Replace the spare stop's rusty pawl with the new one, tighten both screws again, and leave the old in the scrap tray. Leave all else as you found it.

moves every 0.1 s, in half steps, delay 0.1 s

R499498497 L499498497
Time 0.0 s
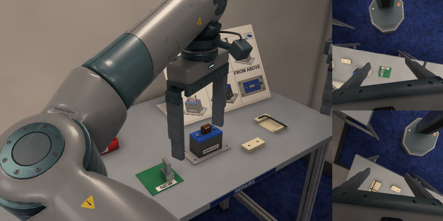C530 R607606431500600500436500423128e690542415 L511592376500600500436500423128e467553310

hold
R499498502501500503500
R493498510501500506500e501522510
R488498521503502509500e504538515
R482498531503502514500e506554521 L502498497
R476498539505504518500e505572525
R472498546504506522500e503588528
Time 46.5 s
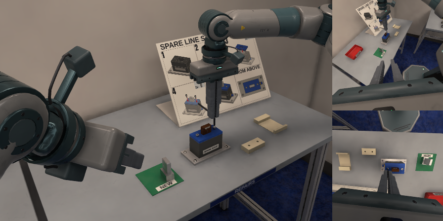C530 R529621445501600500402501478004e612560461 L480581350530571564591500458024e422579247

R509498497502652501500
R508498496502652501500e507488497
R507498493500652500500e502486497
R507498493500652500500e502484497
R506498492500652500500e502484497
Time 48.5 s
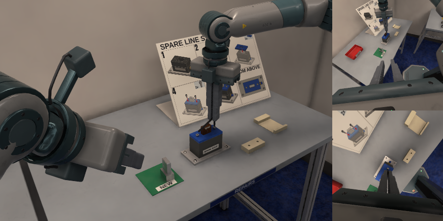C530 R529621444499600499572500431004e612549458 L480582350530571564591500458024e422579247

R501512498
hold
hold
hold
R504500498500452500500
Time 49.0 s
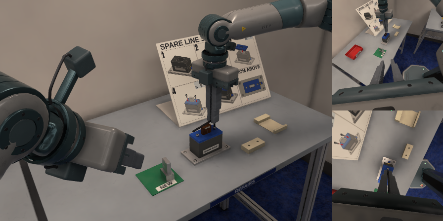C530 R529623444499600500566500425004e612549459 L481582350530571564591500458024e422579247

R506500494500404500500
R508500496500364500500e504516505
R509500497500350500500e504516505
R509500497500346500500e504518505
R510500499500346500500e504520505
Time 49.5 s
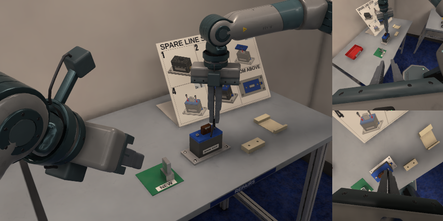C530 R529623444500600499600500496004e613552459 L481581350530571564591500458024e422579247

R509500501500344500500e504530508
R508500503499344502500e506528506
R507500504499346502500
R504500505499348502500
R503500507499350502500
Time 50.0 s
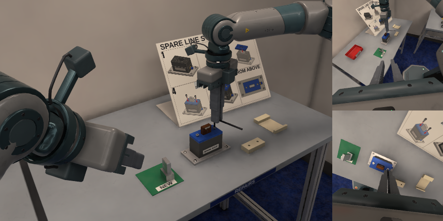C530 R530623445501600500552500586004e614557460 L481582350530571564591500458024e422579247

R501500506500352500500e498514503
R498500506500352500500
R497500505500352500500
R497500505499352502500
R495500504499350502500e498514503
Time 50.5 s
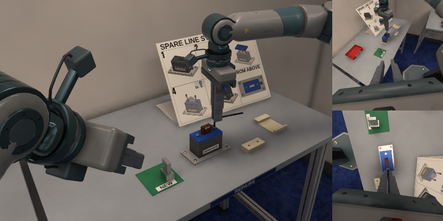C530 R530623445502600500454500589004e614560461 L481581350530571564591500458024e422579247

R493500503499348502500
R493500500499346502500
R491500499500344500500e491512503
R492500497499344502500e489512502
R492500494498344499500e486510503
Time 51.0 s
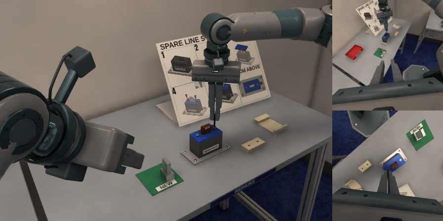C530 R529623446500600501400500503004e613562462 L480582350530571564591500458024e422579247

R493500493498346499500e486510503
R493500493498346499500e486510503
R494500491498346499500e491512503
R497500491500344500500e489512502
R498494492500380500500
